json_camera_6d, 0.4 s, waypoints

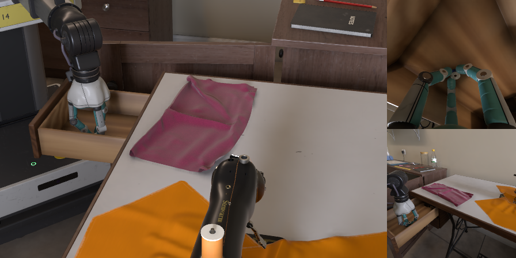R -236 11 1455, 1 84 54, 100 -5 7, 15, tips 0 -8 147, 16 9 147, -17 10 147. Camera 1458, 0 -84 -54
{"arm": {"position": [-0.236, 0.011, 1.455], "rotation": [-0.086, -0.535, 0.840, 0.996, -0.053, 0.068], "gripper": 0.015, "thumb": [0.000, -0.008, 0.147], "index": [0.016, 0.009, 0.147], "middle": [-0.017, 0.010, 0.147]}}

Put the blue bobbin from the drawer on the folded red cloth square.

{"arm": {"position": [-0.236, 0.011, 1.455], "rotation": [-0.086, -0.535, 0.840, 0.996, -0.053, 0.068], "gripper": 0.000, "thumb": [0.000, 0.002, 0.142], "index": [0.003, 0.002, 0.140], "middle": [-0.004, 0.003, 0.141]}}
